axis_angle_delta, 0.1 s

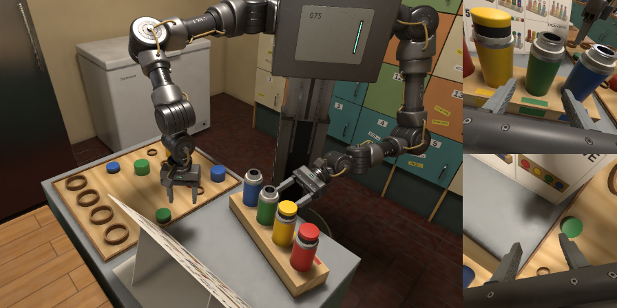R 490 -417 881, -1 0 -100, 9 -100 0, 61. L 441 -102 880, 51 -77 -37, -83 -55 0, 75. Base. Camera 1185 -211 1550, -82 -7 -57, -11 99 3

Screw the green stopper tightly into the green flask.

right position: -0.8 -4.3 -2.1; rotation: 0.00 -0.02 1.00 22.2
left position: 0.0 0.0 0.0; rotation: -0.11 0.13 -0.99 0.1; gripper: 7.5
base: 0.0 0.0 0.0
